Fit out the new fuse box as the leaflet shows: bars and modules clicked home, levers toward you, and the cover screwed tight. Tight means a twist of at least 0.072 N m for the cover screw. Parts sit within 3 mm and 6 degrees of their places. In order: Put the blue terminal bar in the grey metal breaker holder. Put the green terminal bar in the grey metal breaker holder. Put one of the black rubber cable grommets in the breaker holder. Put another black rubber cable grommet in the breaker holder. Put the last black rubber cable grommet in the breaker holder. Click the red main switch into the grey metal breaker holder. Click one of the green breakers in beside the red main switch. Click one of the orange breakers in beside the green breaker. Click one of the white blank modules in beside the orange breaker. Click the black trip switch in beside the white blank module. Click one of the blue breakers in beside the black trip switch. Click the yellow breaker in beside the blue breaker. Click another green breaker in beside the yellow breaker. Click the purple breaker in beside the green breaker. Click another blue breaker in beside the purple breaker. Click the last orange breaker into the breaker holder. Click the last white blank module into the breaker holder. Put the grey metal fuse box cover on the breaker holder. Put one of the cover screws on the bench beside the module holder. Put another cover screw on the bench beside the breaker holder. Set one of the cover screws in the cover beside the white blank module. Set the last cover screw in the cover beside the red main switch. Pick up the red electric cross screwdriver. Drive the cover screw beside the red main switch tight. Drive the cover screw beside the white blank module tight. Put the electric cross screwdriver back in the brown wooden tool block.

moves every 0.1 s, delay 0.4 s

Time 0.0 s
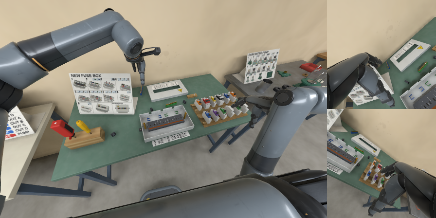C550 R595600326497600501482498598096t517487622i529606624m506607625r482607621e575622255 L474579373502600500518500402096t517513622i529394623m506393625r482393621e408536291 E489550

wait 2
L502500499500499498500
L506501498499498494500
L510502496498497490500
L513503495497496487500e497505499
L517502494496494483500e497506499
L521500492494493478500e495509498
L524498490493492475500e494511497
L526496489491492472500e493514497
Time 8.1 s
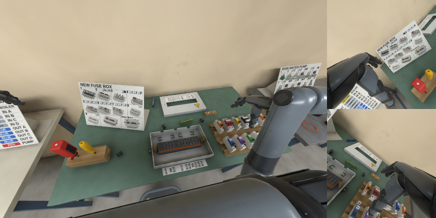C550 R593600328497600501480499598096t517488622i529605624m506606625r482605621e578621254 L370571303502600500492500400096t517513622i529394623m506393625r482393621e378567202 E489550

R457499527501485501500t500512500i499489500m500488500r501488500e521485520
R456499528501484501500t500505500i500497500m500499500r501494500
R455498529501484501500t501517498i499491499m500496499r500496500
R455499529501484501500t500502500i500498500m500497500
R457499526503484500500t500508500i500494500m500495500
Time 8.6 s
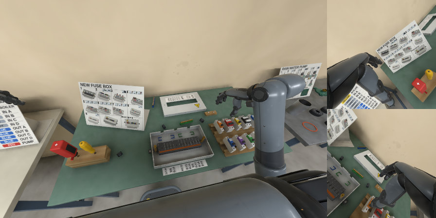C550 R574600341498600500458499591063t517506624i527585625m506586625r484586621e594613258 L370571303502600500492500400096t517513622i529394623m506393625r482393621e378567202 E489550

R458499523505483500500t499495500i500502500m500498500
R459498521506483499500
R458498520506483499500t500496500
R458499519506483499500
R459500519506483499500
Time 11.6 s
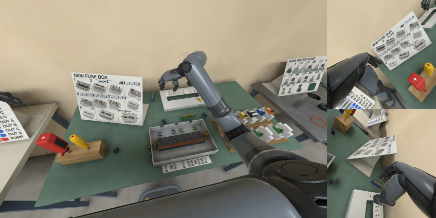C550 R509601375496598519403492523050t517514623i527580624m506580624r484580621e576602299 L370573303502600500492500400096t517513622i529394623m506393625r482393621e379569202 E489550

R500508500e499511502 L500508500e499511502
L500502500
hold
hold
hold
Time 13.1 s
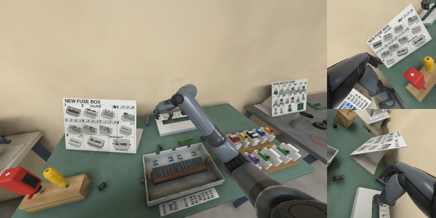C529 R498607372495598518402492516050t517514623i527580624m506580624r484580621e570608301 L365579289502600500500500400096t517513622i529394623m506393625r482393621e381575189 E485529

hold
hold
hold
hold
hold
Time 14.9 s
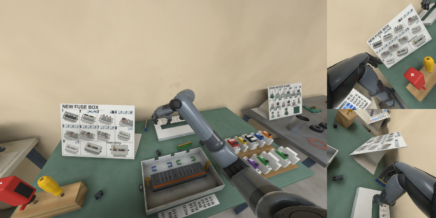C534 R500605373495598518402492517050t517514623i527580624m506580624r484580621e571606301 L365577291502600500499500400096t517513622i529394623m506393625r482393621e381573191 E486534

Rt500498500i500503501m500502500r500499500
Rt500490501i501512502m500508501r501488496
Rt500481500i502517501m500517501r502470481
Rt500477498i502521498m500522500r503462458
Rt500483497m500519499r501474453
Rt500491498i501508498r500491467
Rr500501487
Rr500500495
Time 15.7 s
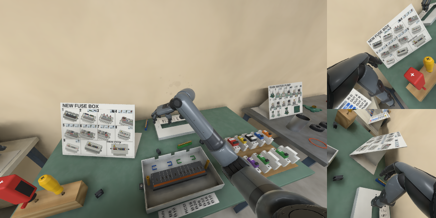C535 R500605373495598518402492517084t517496624i528598626m506596625r487550601e571606301 L365577291502600500499500400096t517513622i529394623m506393625r482393621e381573191 E486534

hold
R499500501t500510502i500497501m500496500
R496502504500499499500t500516502i499492501m500490500
R491504508500498499500t500517501i499489501m500487500
R483506516500496499500t500512500i499488500m500487500
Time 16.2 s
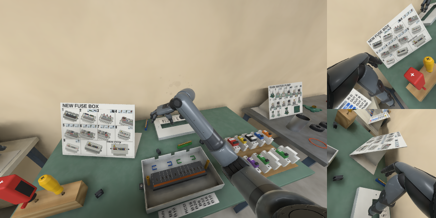C535 R500605373495598518402492517096t517487622i529606624m506607624r487540567e571606301 L365577291502600500499500400096t517513622i529394623m506393625r482393621e381573191 E486534

R476509524500494498500t500511500i499489500m500487501
R471511528501493497500t500511500i499489500m500488500
R470511529501492498500t500511500i499489500m500488500
R470511529501493498500t500507500i499489500m500489500
R471514528501494498500t500503500i500495500m500495500
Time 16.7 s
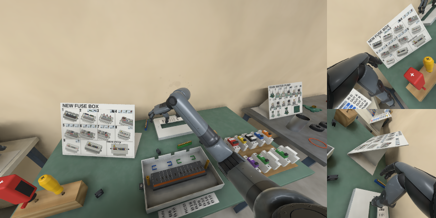C534 R493607380496598518401494511066t517508624i528590625m506590624r487540566e565602307 L365577291501600500499500400096t517513622i529394623m506393625r482393621e380573191 E486534

R473520526501496499500t500501500i500495500m500496500
R476525523501497500500t500508499i500496499m500496499r500500499
R479527520t500501500i500498500m500499500r500500501
R481527517t500507499i500495499m500496499r500500499
R487520512t500497500i500501500m500501500r500500501
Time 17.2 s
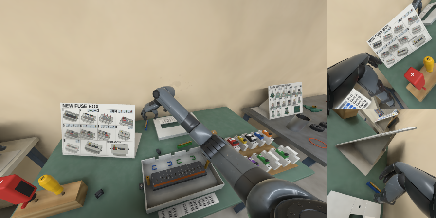C535 R477615395498598518400498499042t517518624i526577625m506576625r487540566e547589316 L365577291501600500499500400096t517513622i529394623m506393625r482393621e381573191 E486534

R492511507i500501500
R497505503
hold
hold
hold
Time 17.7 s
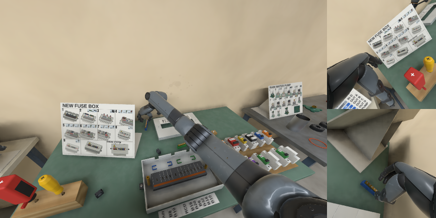C535 R469627403498598518400498498037t517521623i526574624m506574624r487540567e533578317 L365577291502600500499500400096t517513622i529394623m506393625r482393621e381573191 E486534

hold
Re502497502
Re506495504
R500499500e508494504
Re508495504
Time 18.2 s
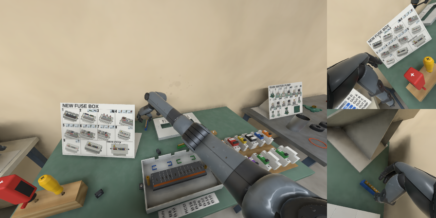C535 R469627403498598518400498498039t517519623i526575624m506575624r487540567e532578317 L365577291502600500499500400096t517513622i529394623m506393625r482393621e381573191 E486534

R500503500
R501508501
R500515501
R499521501
R499522500
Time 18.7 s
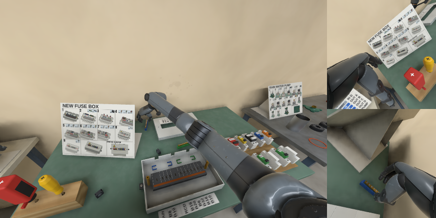C535 R469628403498598519400498498039t517519623i526575624m506575624r487540567e535576319 L365577291502600500499500400096t517513622i529394623m506393625r482393621e380573191 E486534

R500517499e481487497
R501509500e488489499
Re495495500
R501500500
hold
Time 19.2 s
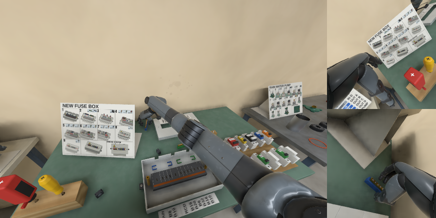C535 R469638403497598518400498498039t517519623i526575624m506575624r487540567e526572317 L365577291502600500499500400096t517513622i529394623m506393625r482393621e381573191 E486534

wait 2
Rt500503500i500497500m500497500
Rt500504500i500496500m500496500
Ri500496500
Rt500504500i500496500m500496500
Ri500496500m500496500
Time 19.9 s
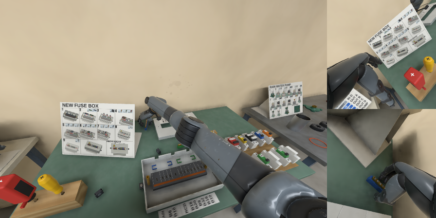C535 R469637403498598518400498498038t517520623i526575624m506574624r487540567e525570317 L365576291502600500499500400096t517513622i529394623m506393625r482393621e380573192 E486534

Rt500503500i500496500m500496500
Rt500503500i500496500m500496500
Rt500503500i500496500m500496500
Rt500503500i500496500m500496500
Rt500503500i500496500m500496500
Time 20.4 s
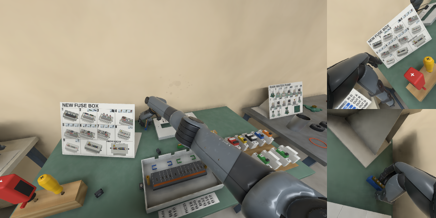C535 R469637403498598518400498498026t517525623i525568624m506568624r487540567e525570317 L365576291502600500499500400096t517513622i529394623m506393625r482393621e380573192 E486534

Rt500503500i500496500m500496500
Rt500503500i500496500m500496500
Rt500504500i500495500m500496500
Ri500495500m500496500
Rt500499500i500499500m500501500
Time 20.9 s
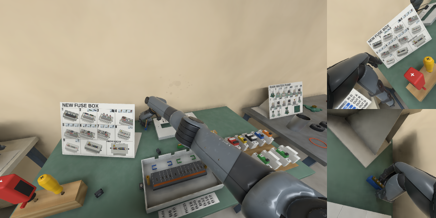C535 R469637403498598518400498498016t517529623i525562625m506562624r487540567e525570317 L365576291502600500499500400096t517513622i529394623m506393625r482393621e380573192 E486534

Rt501515495i499493497m500494497r500500498
Rt503529488i499487494m500488493r500500497
Rt505537482i499482492m500483491
Rr500500497
Ri498481492m500483491r500500497
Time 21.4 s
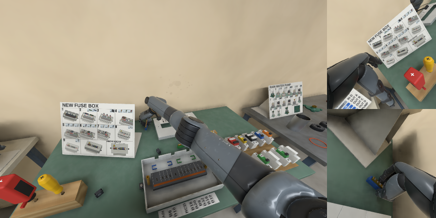C535 R469637403498598518400498498011t517531623i525558625m506559624r487540567e525570317 L365576291502600500499500400096t517513622i529394623m506393625r482393621e380573192 E486534

Rr500500497
Rr500500497
hold
Ri498480491m500482491r500501497
hold
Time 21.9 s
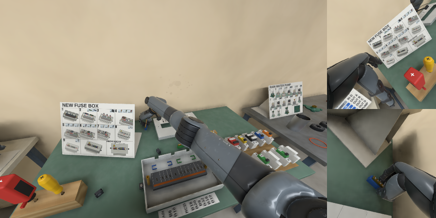C535 R469637403498598518400498498007t517534622i525558624m506558624r487540562e525570317 L365576291502600500499500400096t517513622i529394623m506393625r482393621e380573192 E486534

R500497500e506502501
R500494500r500501498e516506504
R501490499e528509507
R502486496
R502485495
R501488496
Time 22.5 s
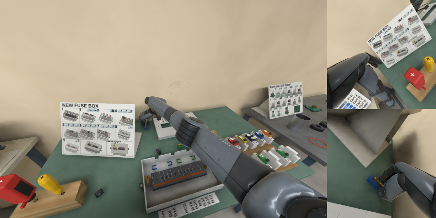C535 R469637403498598518400498498007t517534622i525558624m506558624r487541558e528572318 L365577291502600500499500400096t517513622i529394623m506393625r482393621e381573191 E486534

R500493498
R500497499
hold
hold
hold
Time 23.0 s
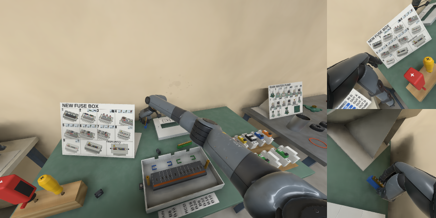C535 R469630402498598519400498498007t517534622i525558624m506558624r487542556e540574320 L365576291502600500499500400096t517513622i529394623m506393625r482393621e380573191 E486534

hold
L500499500
R500495500e499495500 L500495500e500495499
R500488500e499488500 L501488500e500488499
R500480500e499481500 L501481499e500481500
